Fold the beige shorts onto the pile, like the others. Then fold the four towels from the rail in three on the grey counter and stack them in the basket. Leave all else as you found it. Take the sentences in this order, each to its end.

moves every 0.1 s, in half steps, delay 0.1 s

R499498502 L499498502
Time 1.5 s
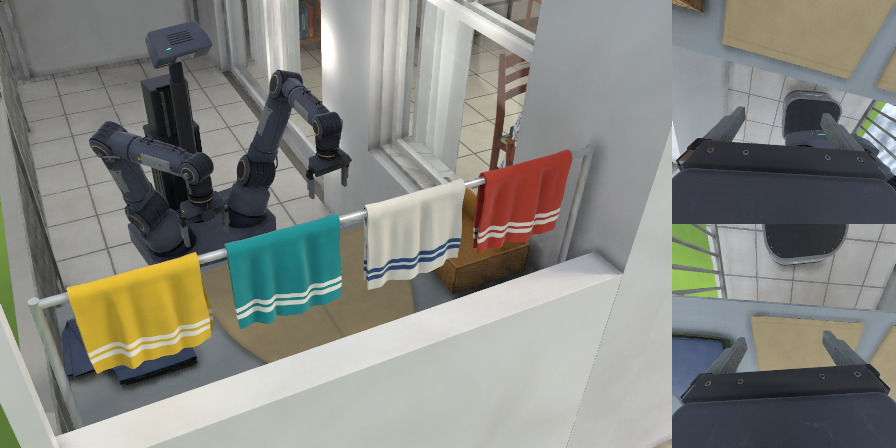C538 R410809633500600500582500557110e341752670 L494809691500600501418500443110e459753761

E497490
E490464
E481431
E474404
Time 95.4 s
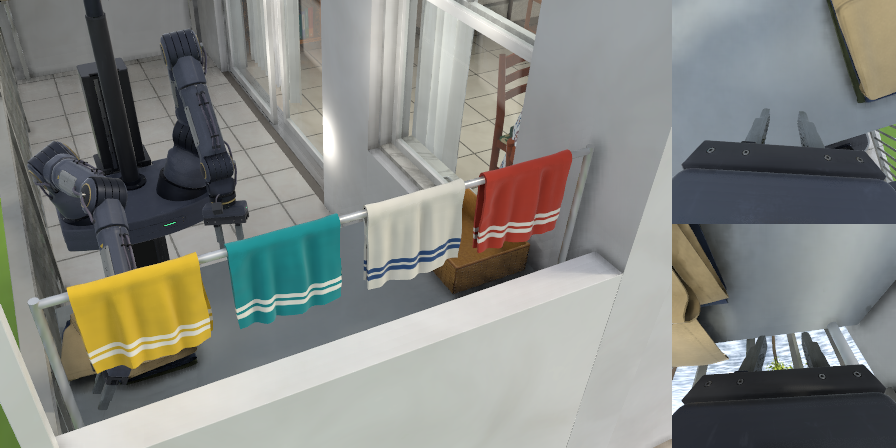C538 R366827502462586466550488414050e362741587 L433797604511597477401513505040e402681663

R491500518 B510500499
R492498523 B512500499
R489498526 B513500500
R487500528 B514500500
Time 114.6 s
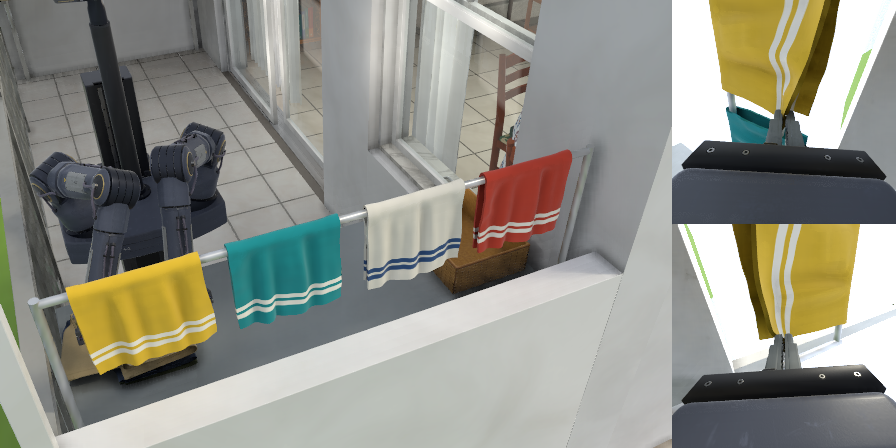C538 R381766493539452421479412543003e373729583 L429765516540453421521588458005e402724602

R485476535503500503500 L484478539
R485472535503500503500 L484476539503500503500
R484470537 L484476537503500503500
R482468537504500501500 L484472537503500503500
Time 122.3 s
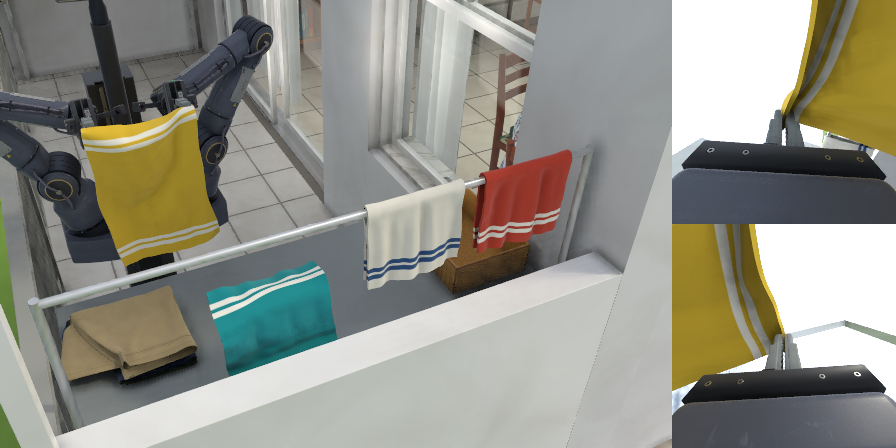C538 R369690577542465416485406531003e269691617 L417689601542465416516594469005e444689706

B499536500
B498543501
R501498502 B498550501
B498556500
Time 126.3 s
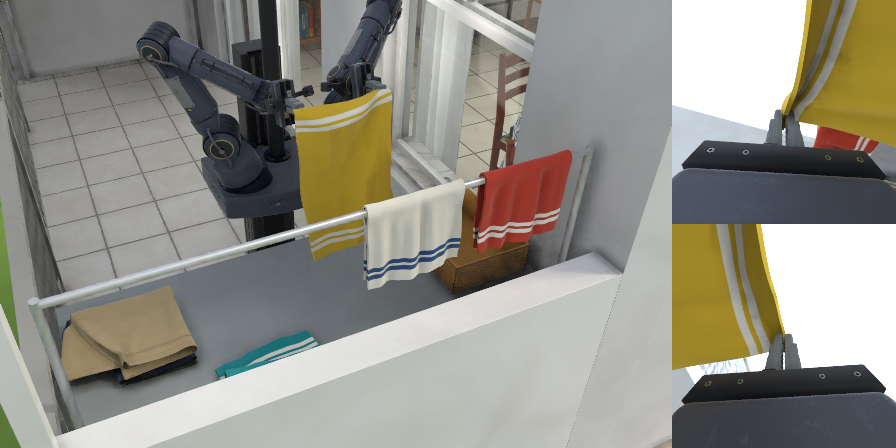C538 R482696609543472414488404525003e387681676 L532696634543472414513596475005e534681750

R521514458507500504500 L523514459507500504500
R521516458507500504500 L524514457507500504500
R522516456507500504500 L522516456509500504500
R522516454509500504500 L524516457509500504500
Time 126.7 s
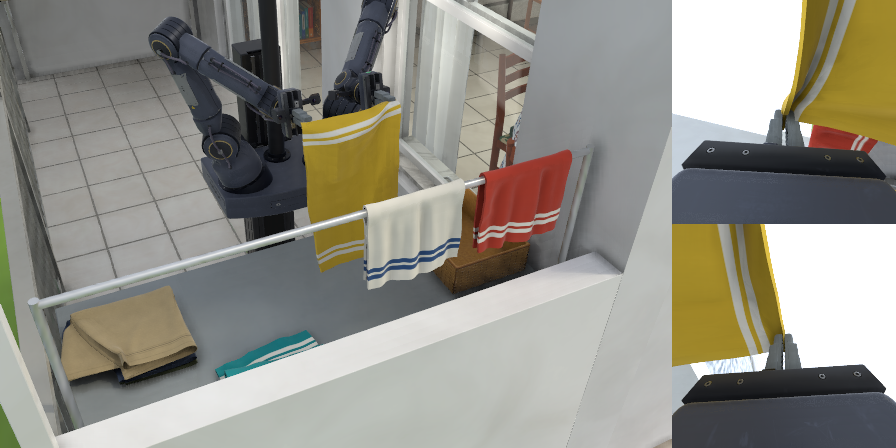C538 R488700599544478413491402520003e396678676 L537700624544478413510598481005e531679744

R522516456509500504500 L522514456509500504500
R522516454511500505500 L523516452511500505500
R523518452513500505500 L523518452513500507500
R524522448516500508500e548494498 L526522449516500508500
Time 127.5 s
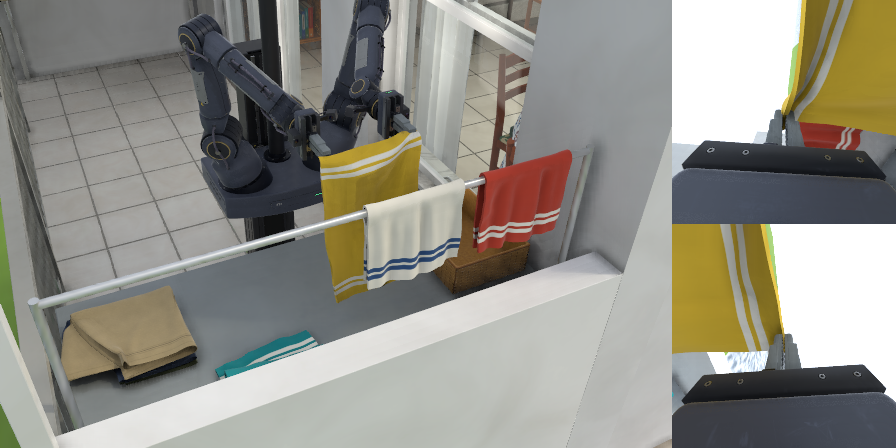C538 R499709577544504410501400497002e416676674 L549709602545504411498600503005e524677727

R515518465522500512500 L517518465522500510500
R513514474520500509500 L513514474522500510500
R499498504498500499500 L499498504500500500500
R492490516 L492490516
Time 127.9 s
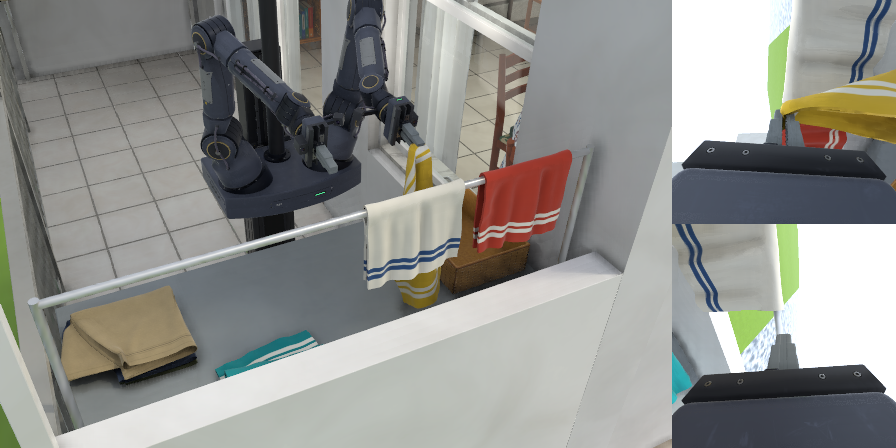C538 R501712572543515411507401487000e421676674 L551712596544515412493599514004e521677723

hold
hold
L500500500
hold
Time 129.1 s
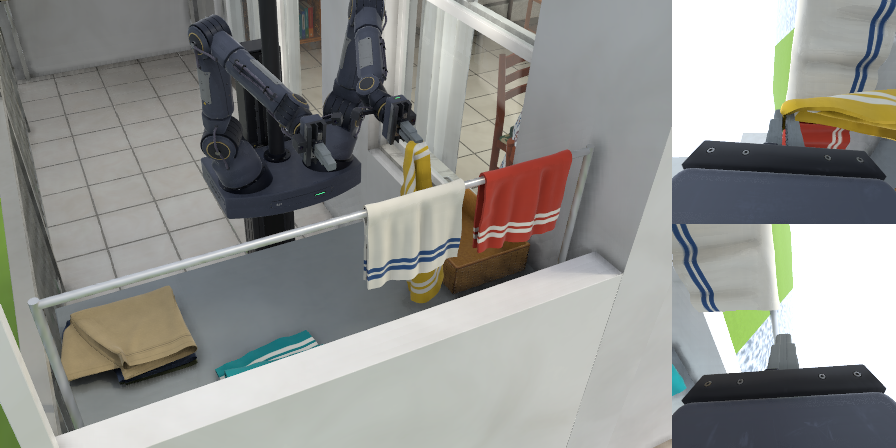C538 R500711573544512411506401489000e420676674 L551711598544513411494599511004e521677724

hold
hold
hold
hold
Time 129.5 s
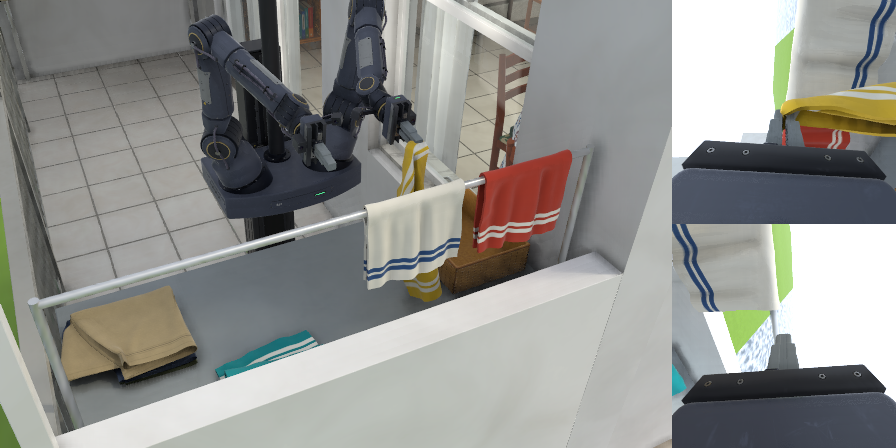C538 R500711573544512411506401489000e420676674 L551711598544513411494599511004e521677724

hold
hold
hold
hold
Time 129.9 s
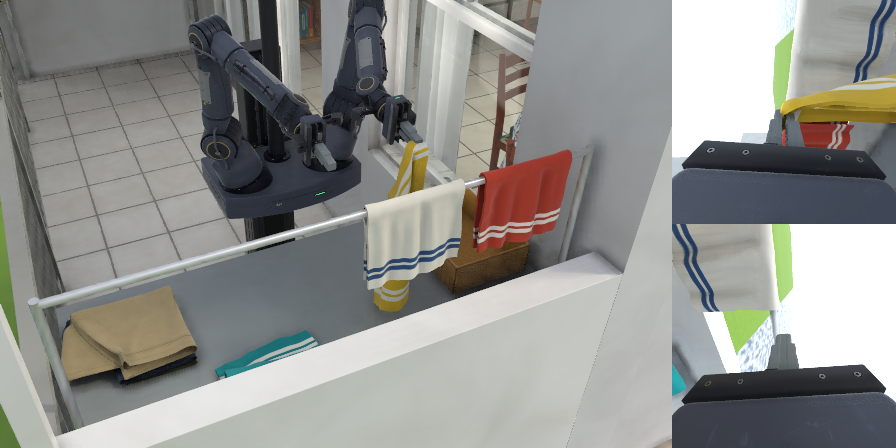C538 R500711573544512411506401489000e420676674 L551711598544513411494599511004e521677724

hold
hold
hold
hold
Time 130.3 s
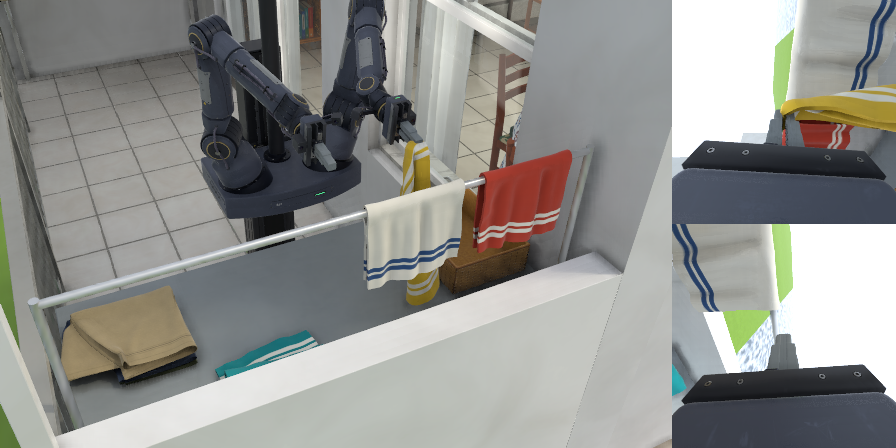C538 R500711573544512411506401489000e420676674 L551711598544513411494599511004e521677724

hold
hold
hold
hold
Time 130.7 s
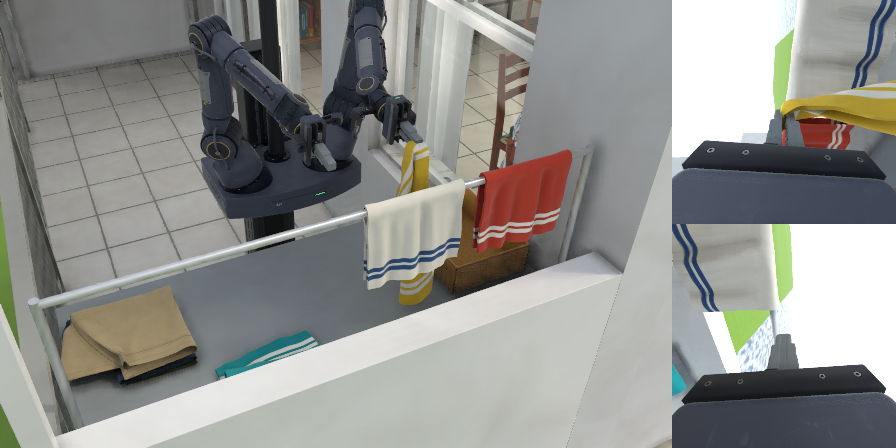C538 R500711573544512411506401489000e420676674 L551711598544513411494599511004e521677724

hold
hold
hold
hold
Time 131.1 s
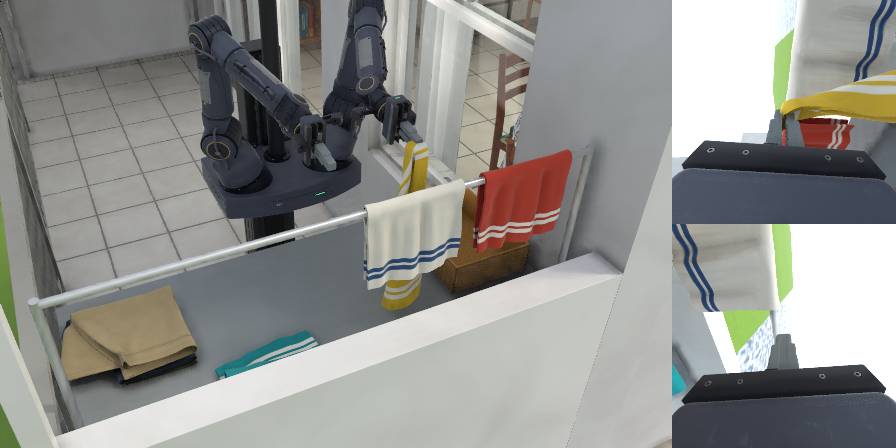C538 R500711573544512411506401489000e420676674 L551711598544513411494599511004e521677724

hold
hold
hold
hold
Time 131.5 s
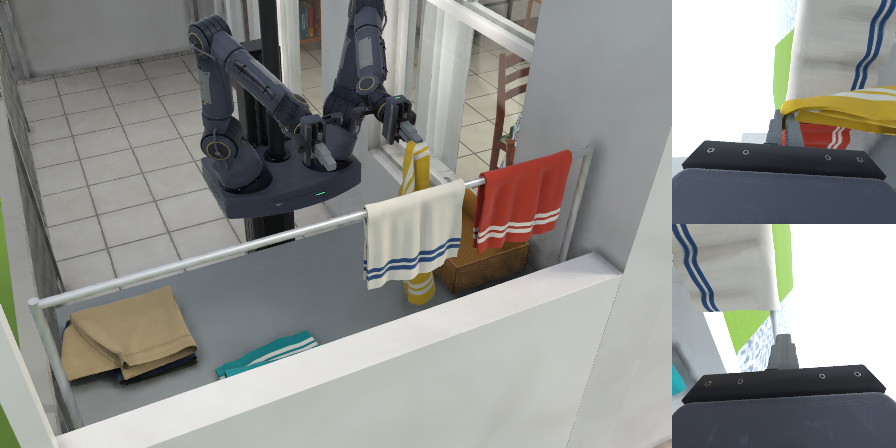C538 R500711573544512411506401489000e420676674 L551711598544513411494599511004e521677724

hold
hold
hold
hold
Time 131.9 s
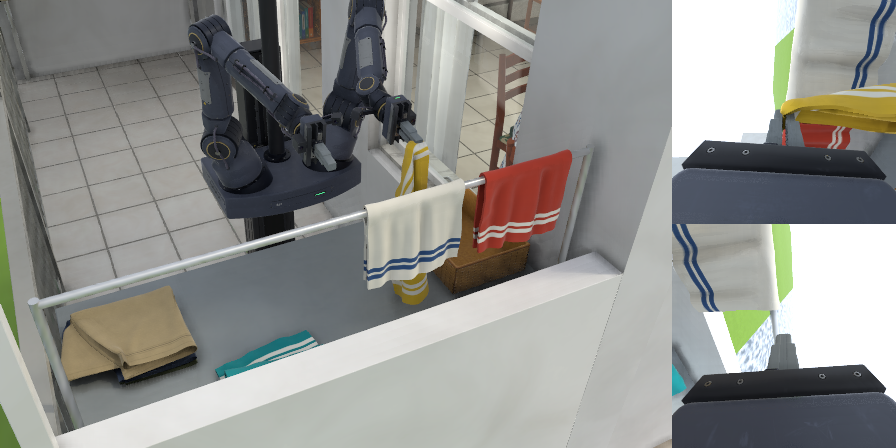C538 R500711573544512411506401489000e420676674 L551711598544513411494599511004e521677724

hold
hold
hold
hold
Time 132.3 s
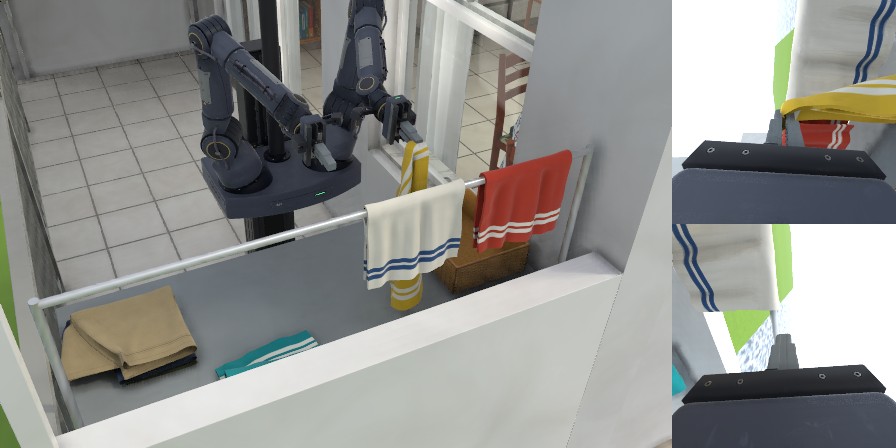C538 R500711573544512411506401489000e420676674 L551711598544513411494599511004e521677724

hold
hold
hold
hold
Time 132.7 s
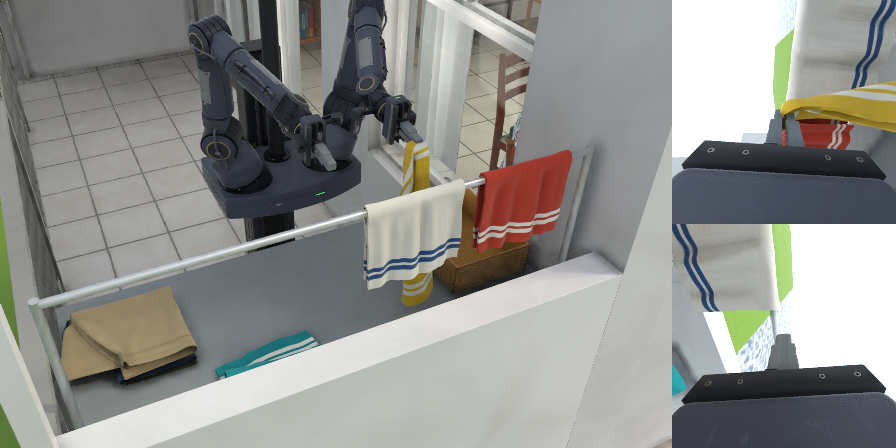C538 R500711573544512411506401489000e420676674 L551711598544513411494599511004e521677724

hold
hold
hold
hold
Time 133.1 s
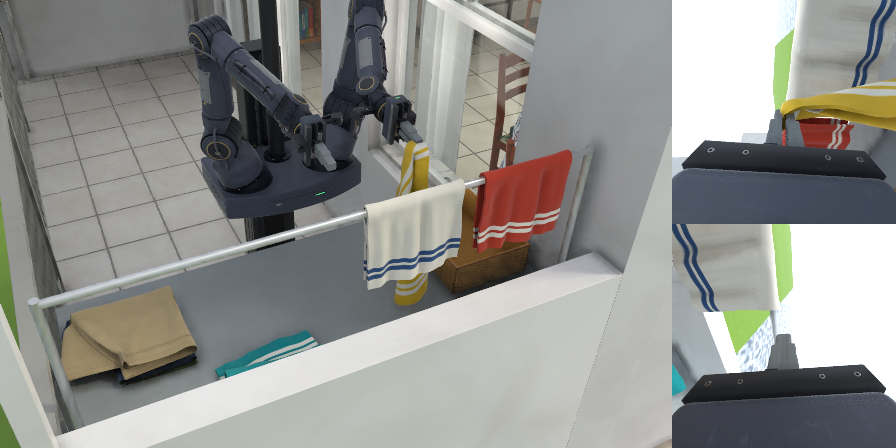C538 R500711573544512411506401489000e420676674 L551711598544513411494599511004e521677724

hold
hold
hold
hold
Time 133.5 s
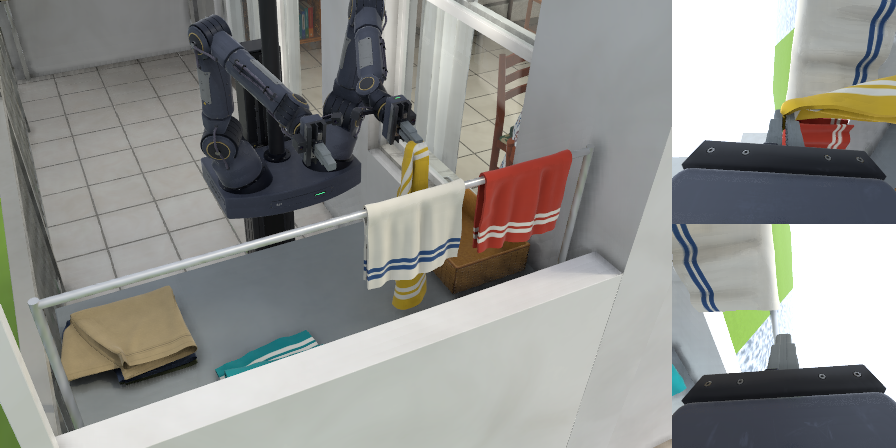C538 R500711573544512411506401489000e420676674 L551711598544513411494599511004e521677724

hold
hold
hold
hold
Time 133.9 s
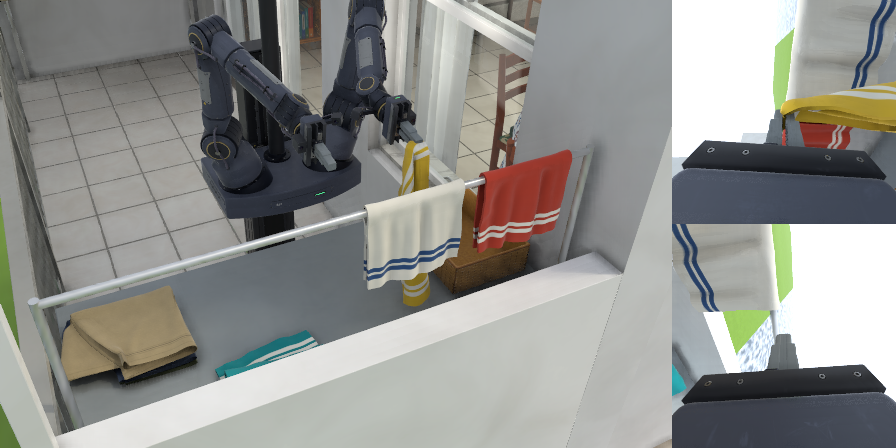C538 R500711573544512411506401489000e420676674 L551711598544513411494599511004e521677724

hold
hold
hold
hold
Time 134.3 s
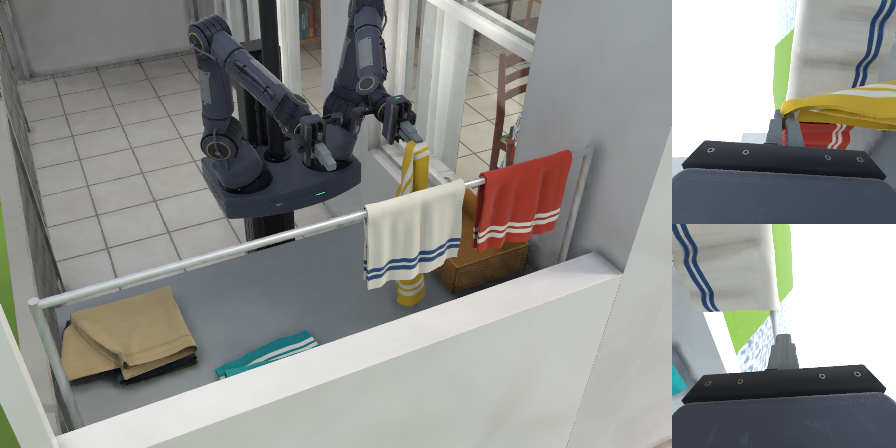C538 R500711573544512411506401489000e420676674 L551711598544513411494599511004e521677724

hold
hold
hold
hold
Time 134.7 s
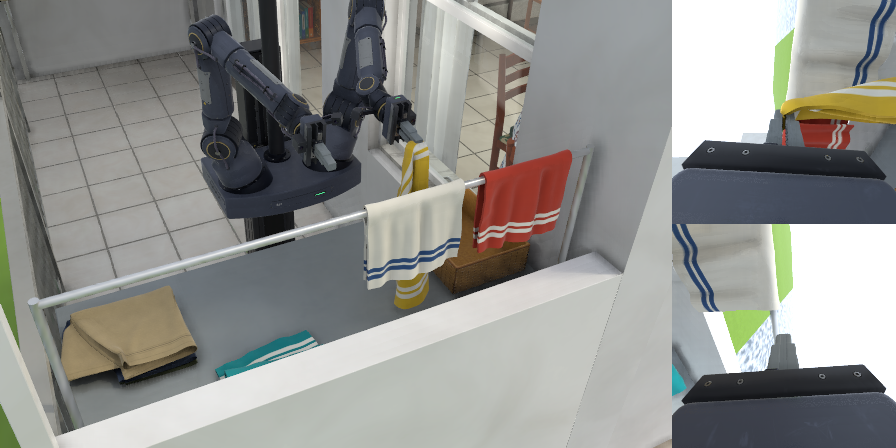C538 R500711573544512411506401489000e420676674 L551711598544513411494599511004e521677724

hold
hold
hold
hold
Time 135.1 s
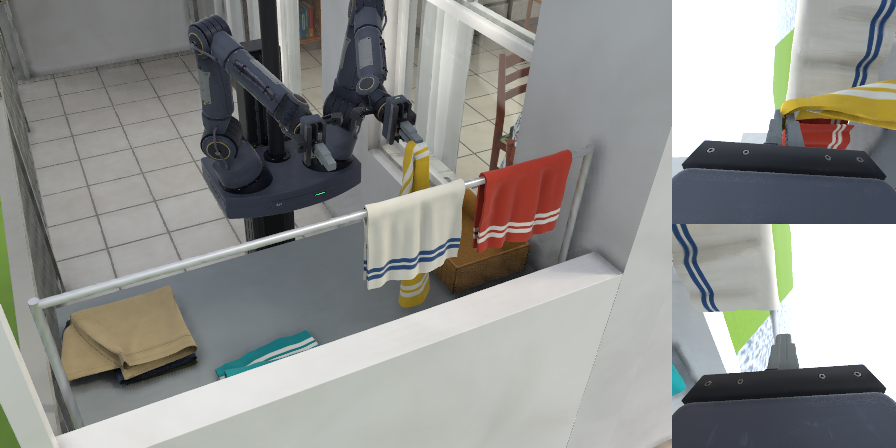C538 R500711573544512411506401489000e420676674 L551711598544513411494599511004e521677724

hold
hold
hold
hold
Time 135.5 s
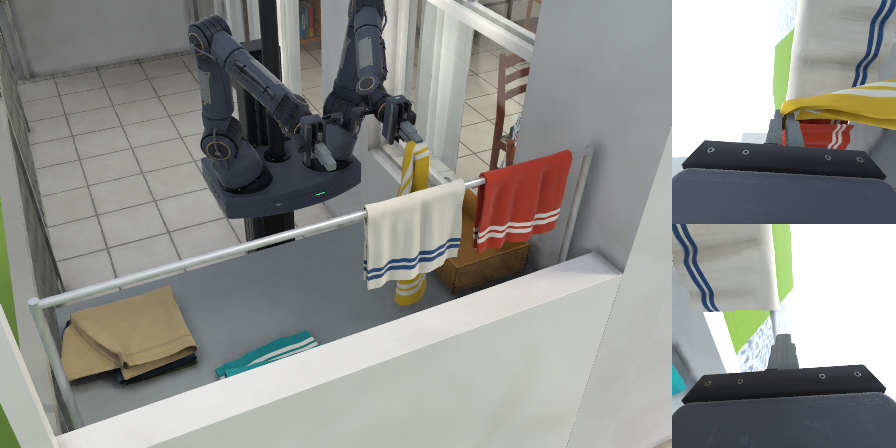C538 R500711573544512411506401489000e420676674 L551711598544513411494599511004e521677724

hold
hold
hold
hold
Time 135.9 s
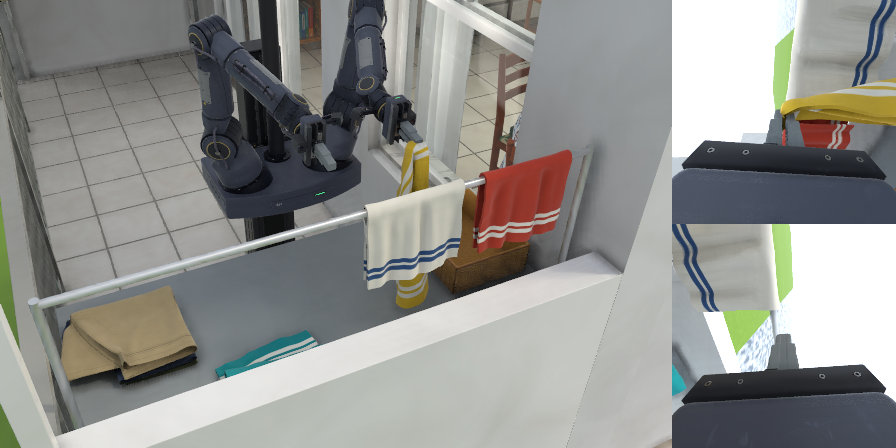C538 R500711573544512411506401489000e420676674 L551711598544513411494599511004e521677724

hold
hold
hold
hold
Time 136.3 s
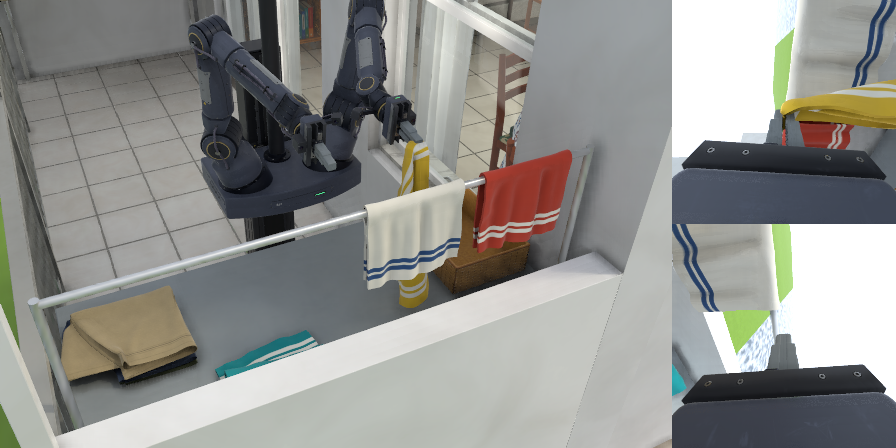C538 R500711573544512411506401489000e420676674 L551711598544513411494599511004e521677724

hold
hold
hold
hold
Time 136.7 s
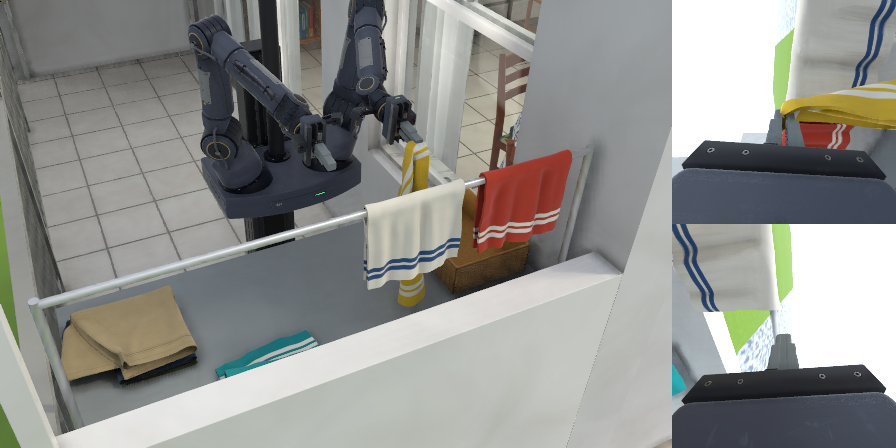C538 R500711573544512411506401489000e420676674 L551711598544513411494599511004e521677724

hold
hold
hold
hold
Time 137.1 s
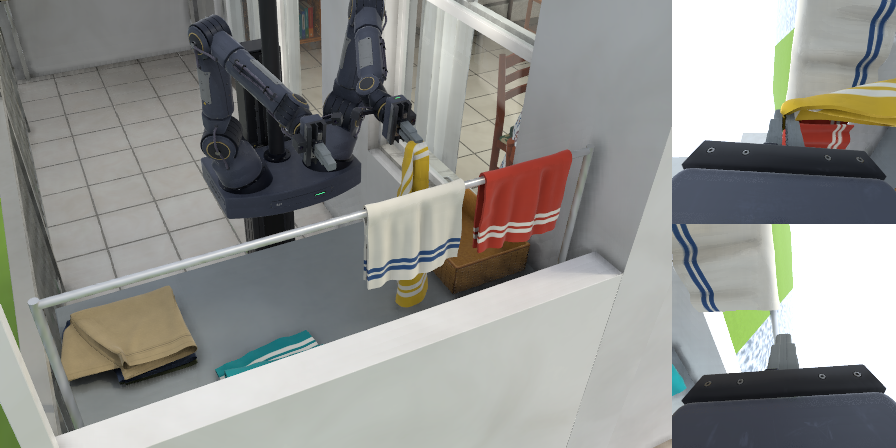C538 R500711573544512411506401489000e420676674 L551711598544513411494599511004e521677724

hold
hold
hold
hold
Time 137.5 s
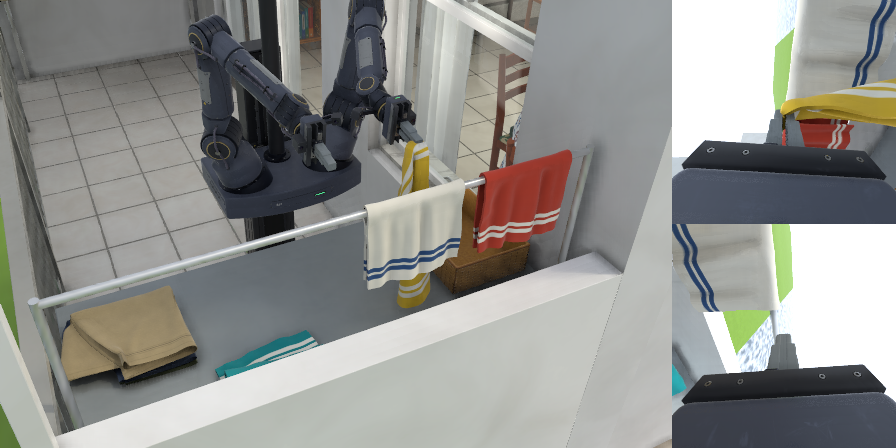C538 R500711573544512411506401489000e420676674 L551711598544513411494599511004e521677724

hold
hold
hold
hold
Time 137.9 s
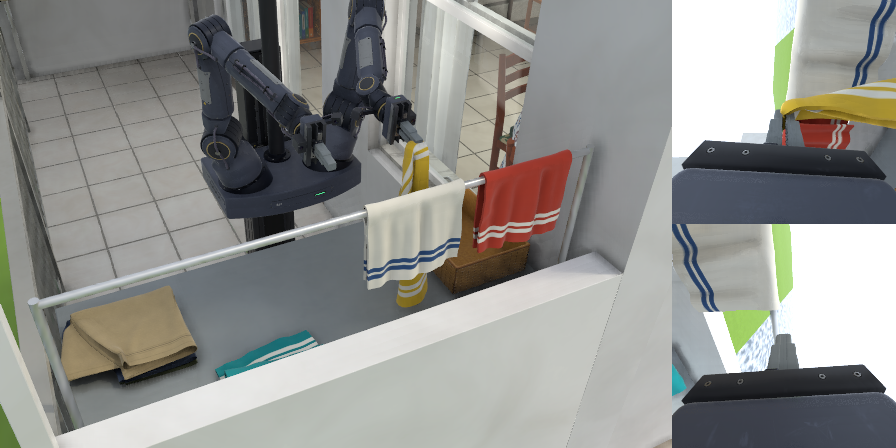C538 R500711573544512411506401489000e420676674 L551711598544513411494599511004e521677724

hold
hold
hold
hold
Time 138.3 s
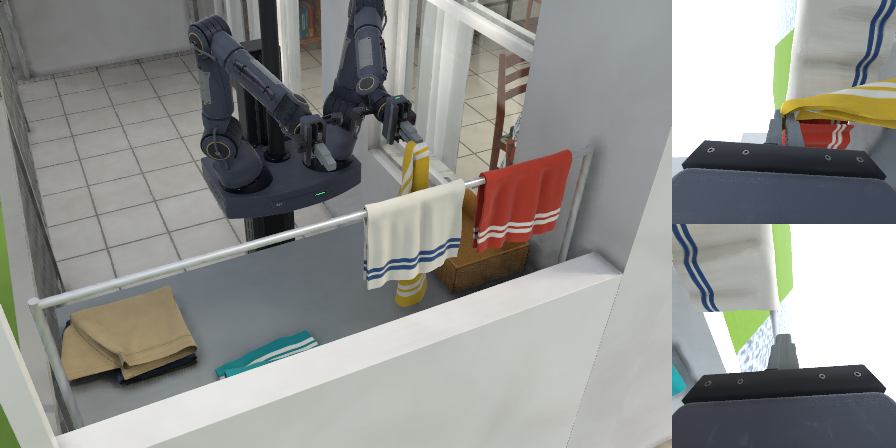C538 R500711573544512411506401489000e420676674 L551711598544513411494599511004e521677724

hold
hold
hold
hold
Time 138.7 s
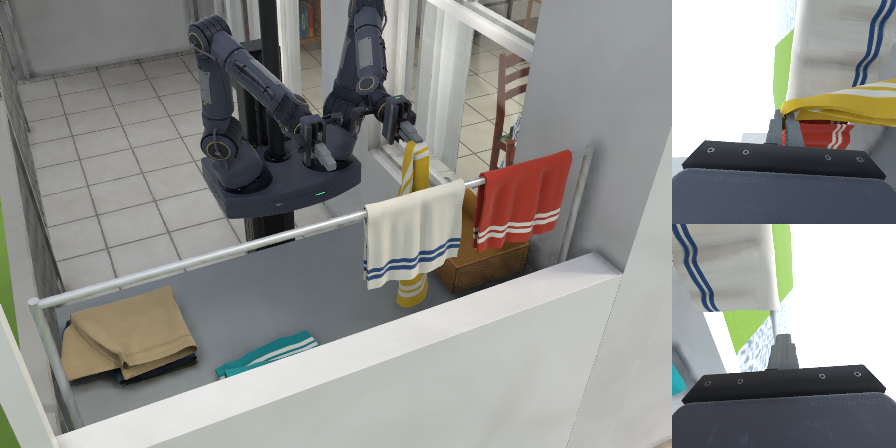C538 R500711573544512411506401489000e420676674 L551711598544513411494599511004e521677724

hold
hold
hold
hold
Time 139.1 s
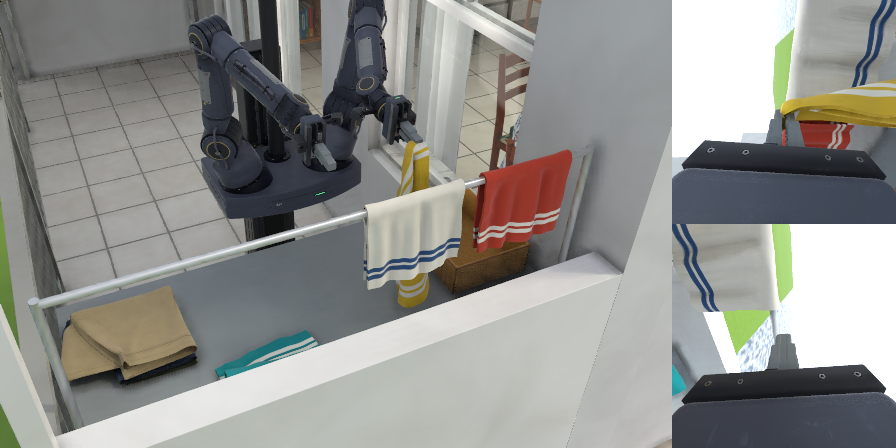C538 R500711573544512411506401489000e420676674 L551711598544513411494599511004e521677724

hold
hold
hold
hold
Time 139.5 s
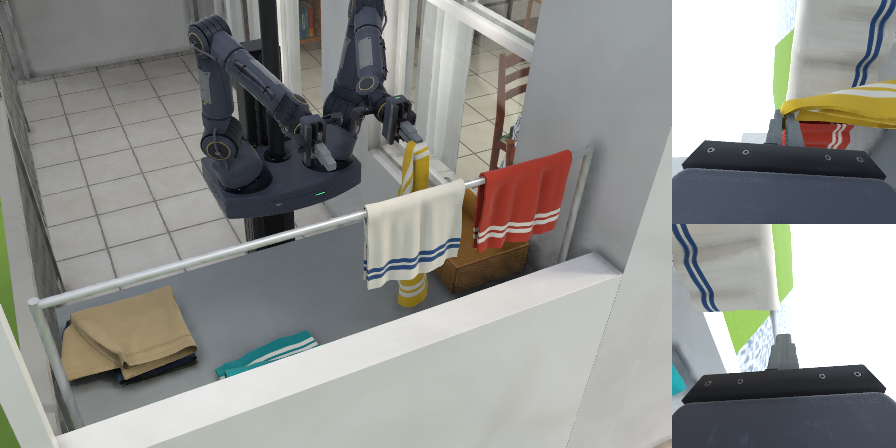C538 R500711573544512411506401489000e420676674 L551711598544513411494599511004e521677724

hold
hold
hold
hold
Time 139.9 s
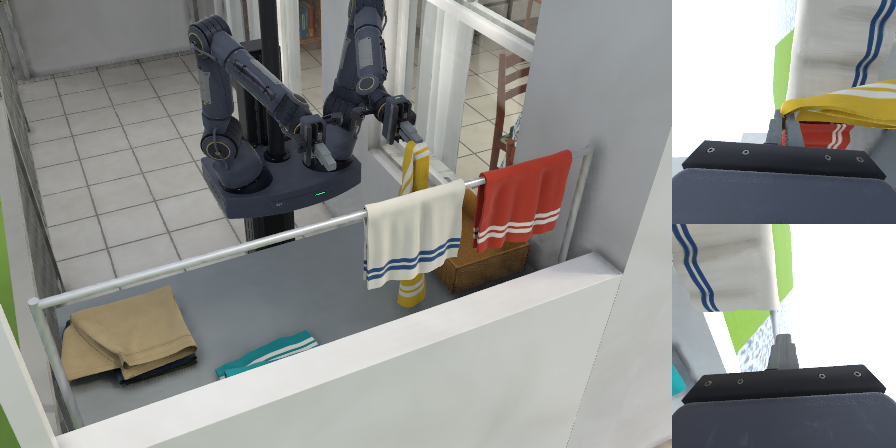C538 R500711573544512411506401489000e420676674 L551711598544513411494599511004e521677724

hold
hold
hold
hold
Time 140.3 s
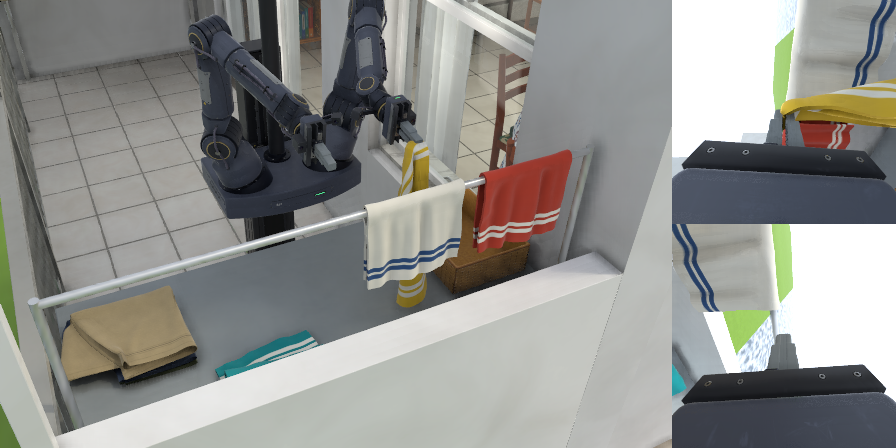C538 R500711573544512411506401489000e420676674 L551711598544513411494599511004e521677724

hold
hold
hold
hold
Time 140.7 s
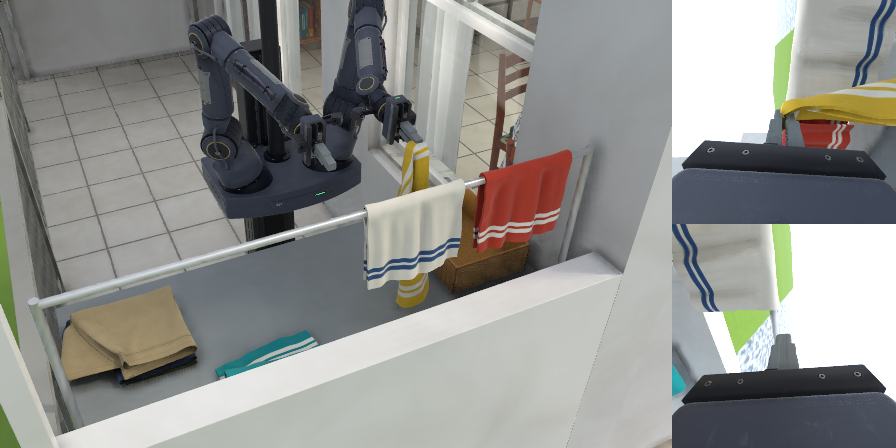C538 R500711573544512411506401489000e420676674 L551711598544513411494599511004e521677724

hold
hold
hold
hold
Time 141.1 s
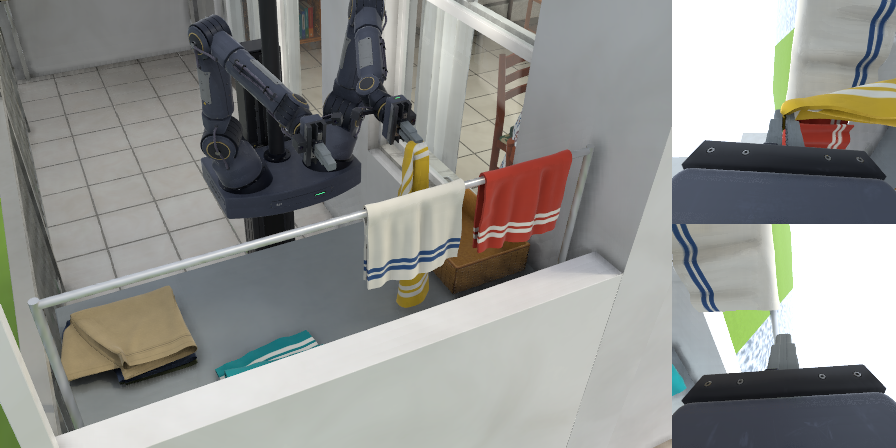C538 R500711573544512411506401489000e420676674 L551711598544513411494599511004e521677724

hold
hold
hold
hold
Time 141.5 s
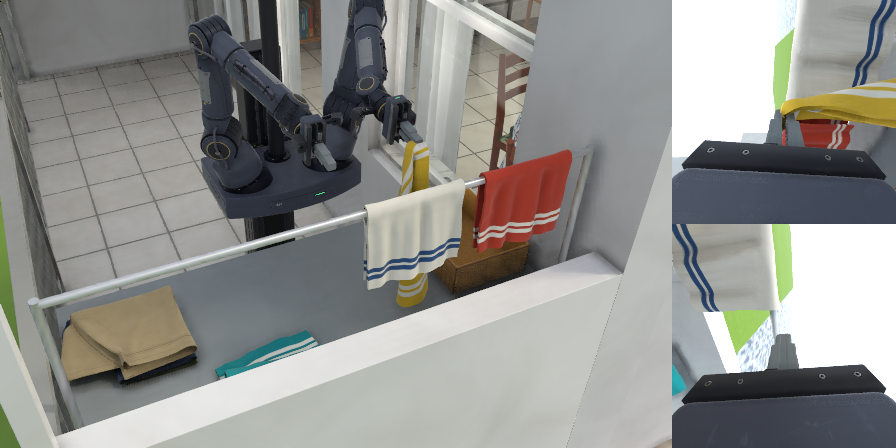C538 R500711573544512411506401489000e420676674 L551711598544513411494599511004e521677724

hold
hold
hold
R498504508505498497500 L497498503498504499500
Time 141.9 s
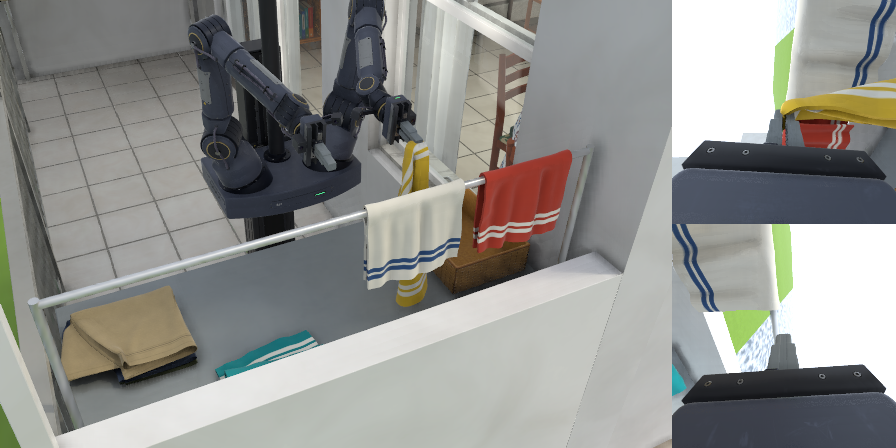C538 R500711573544512411506401489000e420676674 L551711598544513411494599511004e521677724

R497510512507496496507 L495498505500506500500
R496514514510494494500 L492498506500508500500
R495516513510494494508 L490498506500510500500
R495516513510494494500 L492498506500510500500
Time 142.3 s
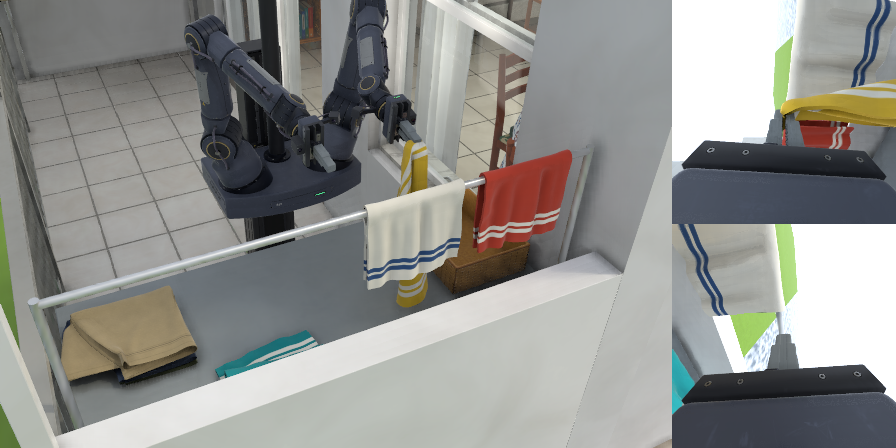C538 R500714575547516413503401484000e417676674 L549711598540512409495599511004e523677725

R496516515510494494503 L492498506500510500500
R496516515512494493500 L492498506500510500500
R496516515512494493500 L492498506500510500500
R493518517512494493500 L490498506500512500500
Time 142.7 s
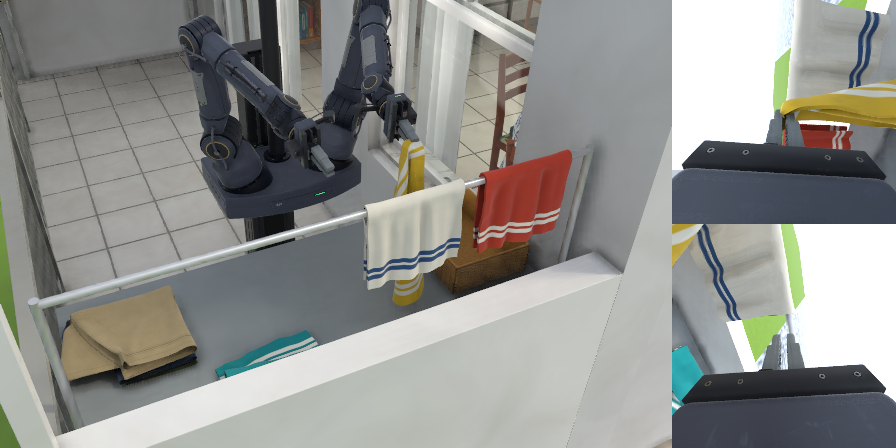C538 R499718578552521417499403475008e413676673 L548711599532512406496599512004e525677728

R495520517512494493505 L490498506500512500500
R495520517512492493500 L488498507500512500500
R495522517513492491500 L490496508498512499500
R495520517513492491500 L490498508500514500500
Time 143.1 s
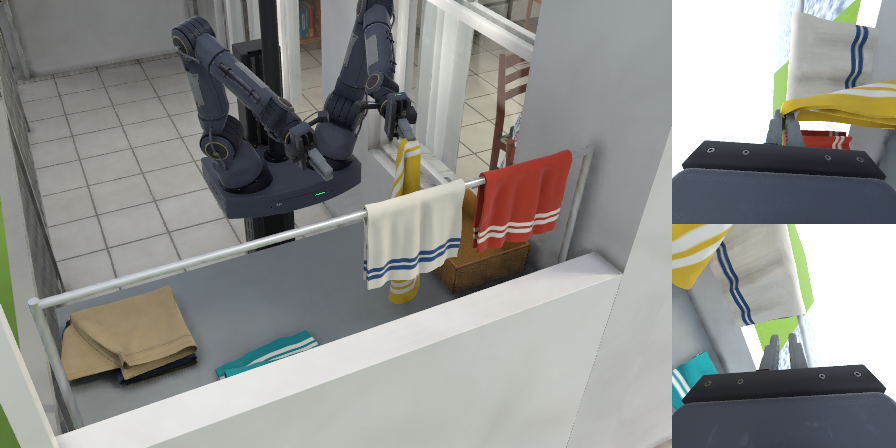C538 R498723581558525422494406465013e408677672 L546711600524512404497599512004e528678731

R495520519515492491505 L490498508500514500500
R495520519515492491500 L488496507500512500500
R495522519515492491503 L488498507500514500500
R492522521515492491500 L488498507500514500500
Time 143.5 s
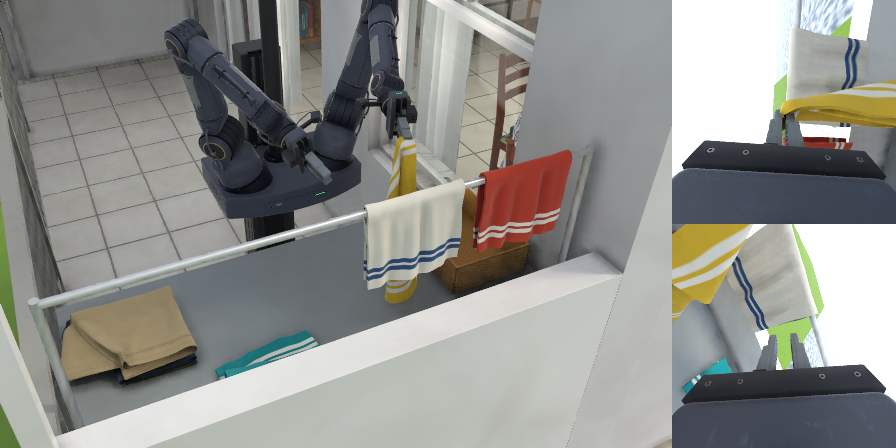C538 R498728585564529429491411455021e404678671 L544711601514512402498599512004e532679733

R494520521515492491503 L489498510500514500500
R494522521517492492500 L485496509500514500500
R494522521515492491503 L485498509500514500500
R494524521515490490500 L485498509498516499500
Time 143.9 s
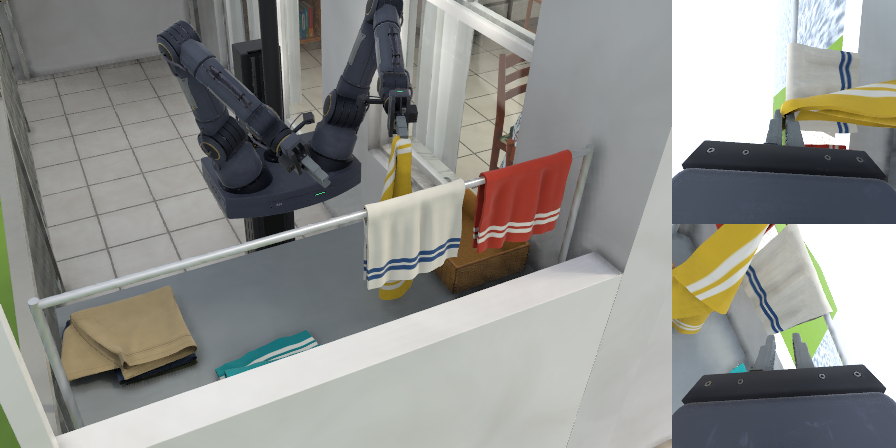C538 R497733589570533437488418445027e399679669 L542711603504512401499599512004e535680736

R494524521517490490503 L487498509500516500500
R494522521517492490500 L487498509500516500500
R494522523515492490503 L485498509500516500500
R494524523515490490500e478512482 L485500509500516500500
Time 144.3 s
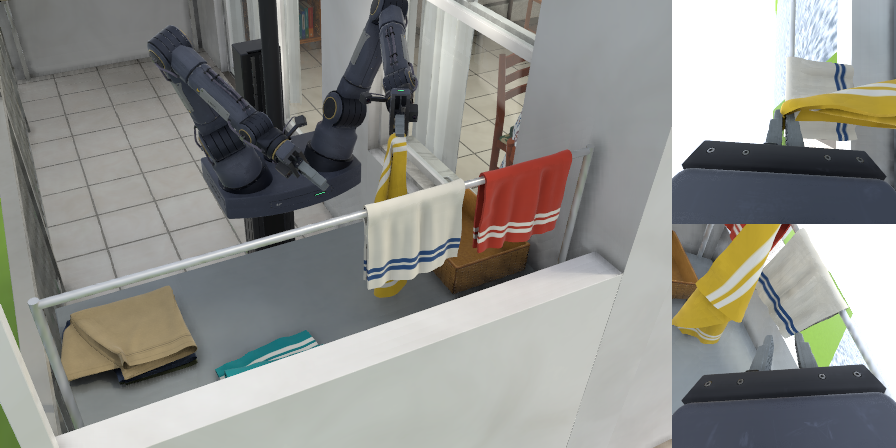C538 R495738594577534446486426434033e393682665 L539711604493512401501599512004e539681738

R494524521517490490503e478514480 L485500509500516500500e514506504
R498524524517490490500e472518472 L487498509500516500500e512506503
R496524524517492490504e464526466 L489500510500514500500e508504502
R494524523517490490500 L485500510501514498500
